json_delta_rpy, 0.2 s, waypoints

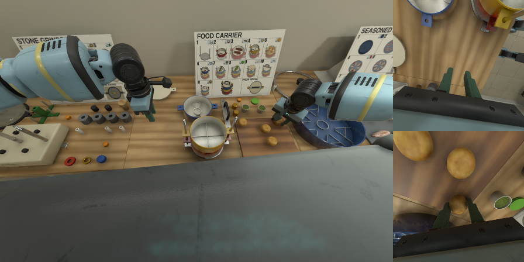R 463 -435 33, 12 -15 -98, 77 64 0, 38. L 470 133 147, 0 0 -100, -100 5 0, 27. Base. Head -6 60. Camera 149 -7 555, 49 -5 -87, -10 -99 0

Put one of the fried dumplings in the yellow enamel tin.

{"right": {"position": {"x": -0.1, "y": -1.0, "z": 16.0}}, "left": {"position": {"x": -0.1, "y": -0.3, "z": 0.2}}, "base": {"forward": 0.0, "left": 0.2, "turn_left": 0.0}, "head": {"pan": 0.1, "tilt": -0.1}}
